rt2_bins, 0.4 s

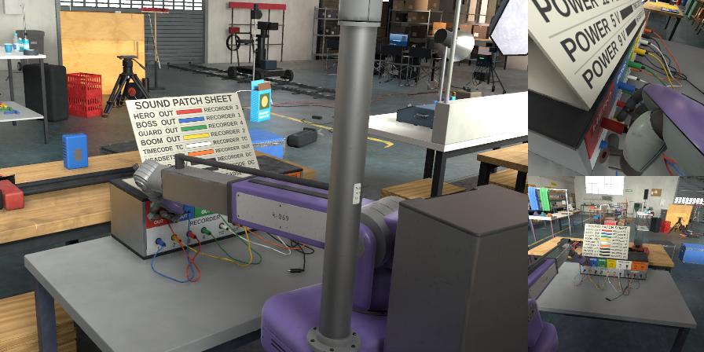R 845 118 129, 46 14 -87, 11 -99 -10, 6, tips 17 29 104, 18 66 105, 7 34 80, -8 31 73, -18 31 65. Base. Camera -695 729 751, 81 -51 -28, -52 -85 4

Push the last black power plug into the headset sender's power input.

0 123 128 132 128 128 128 237 128 128 128 128 128 128 127 129 131 127 129 130 127 129 130 128 128 128
